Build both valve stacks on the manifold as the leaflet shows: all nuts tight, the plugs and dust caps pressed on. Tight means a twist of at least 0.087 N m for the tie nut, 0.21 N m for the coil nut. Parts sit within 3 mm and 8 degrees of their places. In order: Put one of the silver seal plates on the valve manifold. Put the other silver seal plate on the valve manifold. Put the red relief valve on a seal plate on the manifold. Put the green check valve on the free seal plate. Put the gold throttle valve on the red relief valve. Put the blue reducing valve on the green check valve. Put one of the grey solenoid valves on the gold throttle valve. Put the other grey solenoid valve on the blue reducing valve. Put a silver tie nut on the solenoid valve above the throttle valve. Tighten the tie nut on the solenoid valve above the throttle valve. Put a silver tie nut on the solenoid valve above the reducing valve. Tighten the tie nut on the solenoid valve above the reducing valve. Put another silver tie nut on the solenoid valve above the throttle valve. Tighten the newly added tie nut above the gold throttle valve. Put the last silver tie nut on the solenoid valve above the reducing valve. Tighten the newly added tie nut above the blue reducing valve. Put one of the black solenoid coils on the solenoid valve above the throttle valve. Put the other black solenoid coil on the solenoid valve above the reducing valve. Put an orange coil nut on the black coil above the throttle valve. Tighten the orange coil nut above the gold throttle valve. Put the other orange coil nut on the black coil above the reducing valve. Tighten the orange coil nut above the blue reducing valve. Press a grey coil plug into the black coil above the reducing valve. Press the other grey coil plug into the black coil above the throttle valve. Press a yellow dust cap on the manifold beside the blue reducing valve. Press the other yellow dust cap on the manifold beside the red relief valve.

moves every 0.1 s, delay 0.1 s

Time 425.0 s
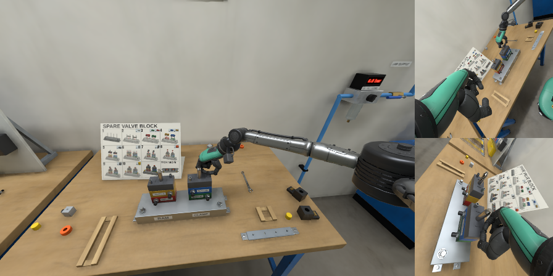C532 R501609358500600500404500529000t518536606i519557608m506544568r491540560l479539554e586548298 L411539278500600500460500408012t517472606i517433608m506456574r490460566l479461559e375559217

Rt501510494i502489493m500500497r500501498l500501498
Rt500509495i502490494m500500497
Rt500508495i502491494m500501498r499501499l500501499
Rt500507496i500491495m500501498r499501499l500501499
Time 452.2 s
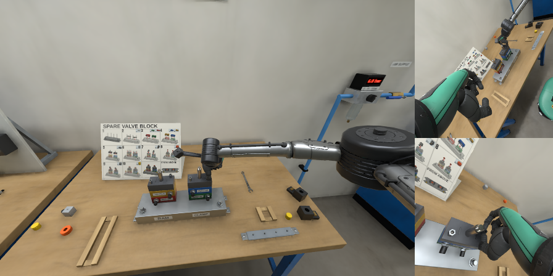C532 R502609357500600500512500599004t515533607i519560609m507545563r490543556l478542551e577542302 L411539278500600500460500408012t517472606i517433608m506456574r490460566l479461559e375559217

Rt502494501m500499506l500498505
Rt502496500m500500506r500498507l500499504
Rt502500499i500501499m500500506
Rm500500505r500501503l500500502
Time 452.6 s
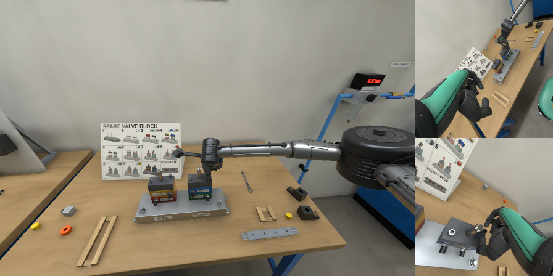C532 R502609357500600500512500599013t517528607i518567608m507544570r490541562l478540556e577542302 L411539278500600500460500408012t517472606i517433608m506456574r490460566l479461559e375559217

Rm500499504r500500502
Rr500500502
Rm500500501l500500502
hold
R500500499500498500500r500499501
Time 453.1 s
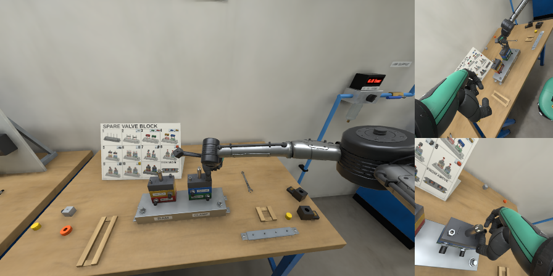C532 R502609357500600500512500599012t518528606i518566607m507544574r490541565l478540558e577542302 L411539278500600500460500408012t517472606i517433608m506456574r490460566l479461559e375559217

R500500498500493500500l501500501
R500500498500486500500
R500500499500480500500l501499501
R501500499500478501500
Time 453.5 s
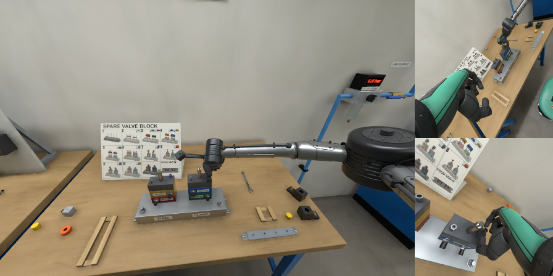C532 R502609357500600500494500600012t518528606i518566607m507544574r490540566l479540559e581542301 L411539278500600500460500408012t517472606i517433608m506456574r490460566l479461559e375559217

R500500499500480501500
R500500500500484501500
R500500500500489500500
R500500500500494500500
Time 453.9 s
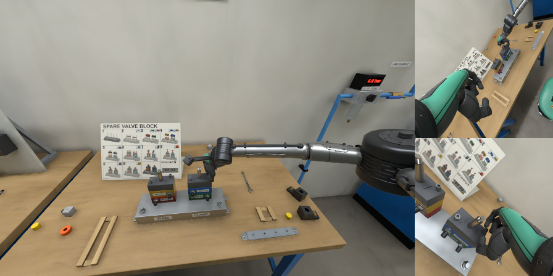C532 R502609357500600500470500596012t518528606i518566607m507544574r490540566l479539560e586542299 L411539278500600500460500408012t517472606i517433608m506456574r490460566l479461559e375559217

Re500496500
hold
hold
hold
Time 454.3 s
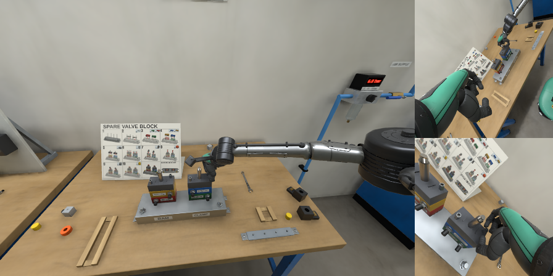C532 R502609357500600500469500595012t518528606i518566607m507544574r490540566l479539560e586541299 L411539278500600500460500408012t517472606i517433608m506456574r490460566l479461559e375560217

R500499502499500500500t500505500i500495500
R501499503499499500500
R501499503i500495500
Ri501495500
Rt500501500i501495500
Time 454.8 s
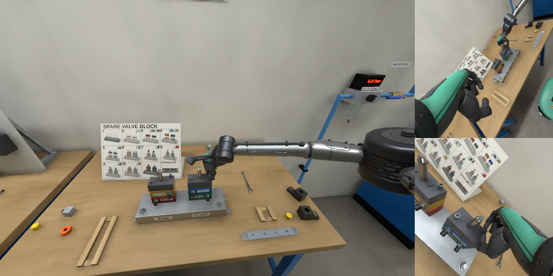C532 R502609358500600499468501595005t518533606i518561608m507544574r490540566l479539560e586541299 L411539278500600500460500408012t517472606i517433608m506456574r490460566l479461559e375560217

Rt500501500i501495500
Rt500503500i499500500
Rt500503500i500501500
R500499499500501500500t500503500
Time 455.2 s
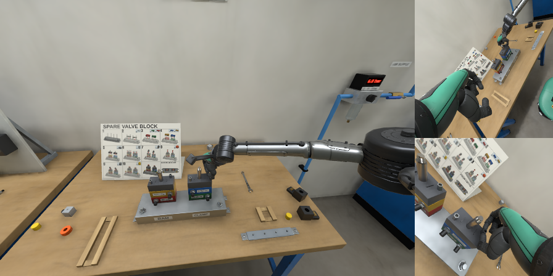C532 R502609358500600499468501595001t518534606i519558608m507544574r490540566l479539560e586541299 L411539278500600500460500408012t517472606i517433608m506456574r490460566l479461559e375560217

R500499499500507500500t501505497i502492496m500500499r500500499l500500499
R499499499501514500500t502512492i503484491m500500497r500500497l500500497
R499500498501517500500t502518488i504480487l501500497
R499500498500518500500t502517489m500500497r500500497
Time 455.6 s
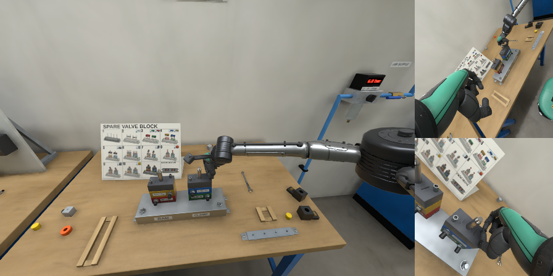C532 R502609357500600500480500598000t517537606i519557608m507544572r490540564l479539558e583542300 L411539278500600500460500408012t517472606i517433608m506456574r490460566l479461559e375560217

R500499498500518500500t503518489i504480487m500500497r500500497l501501497
R500499498500518499500m500500497
R500500498500518499500t504518488m500500497r500500497e486499505
R500500497500517500500i504480486m500500497r500500497l500500498
